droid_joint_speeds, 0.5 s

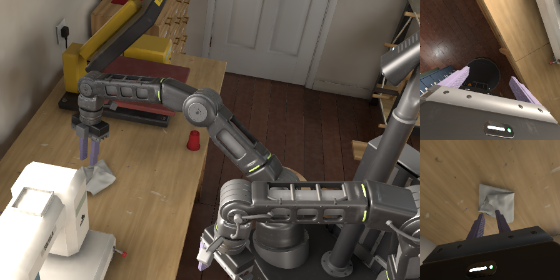R joints 60 33 7 52 -8 77 103, 389 -701 74, 12 6 -99, -38 93 1, 30. L joints -70 22 -32 93 -4 81 40, 389 -42 222, 0 0 -100, 0 -100 0, 110. Torso joints 533. Camera 857 376 1126, -52 -58 -63, -80 59 11

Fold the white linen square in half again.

[-0.08, 0.04, 0.08, -0.04, -0.17, 0.07, -0.51, 0.73, 0.00, 0.00, 0.00, 0.01, 0.00, -0.01, 0.00, 0.00, 0.003]
